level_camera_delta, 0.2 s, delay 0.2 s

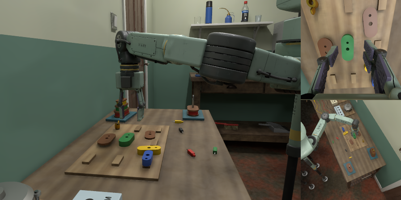R -69 198 730, 0 100 0, 97 0 -23, 54. Base. Camera 1098, 0 20 98, 100 1 0

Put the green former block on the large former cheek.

R488522485500501501500 B500500500
